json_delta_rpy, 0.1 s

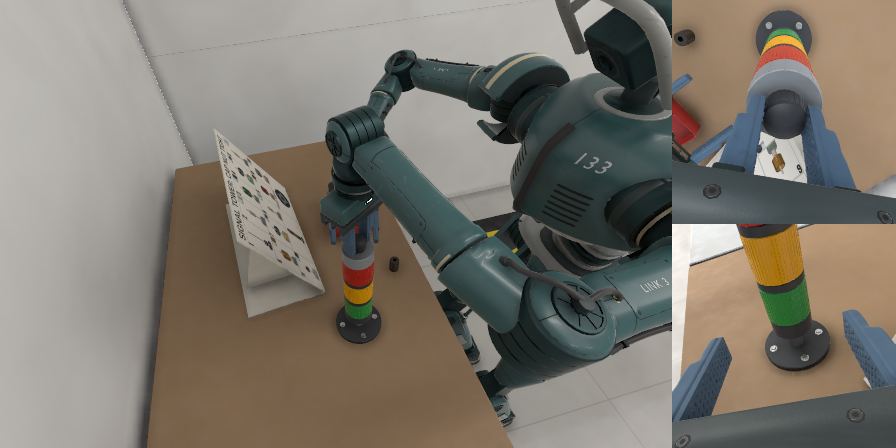R 439 -121 150, 21 93 -29, 98 -22 1, 85. L 468 5 292, 0 0 -100, 84 54 0, 29. Base. Camera 571 388 757, -12 -67 -73, -97 23 -5

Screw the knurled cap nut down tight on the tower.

{"left": {"grip": 0.17}}
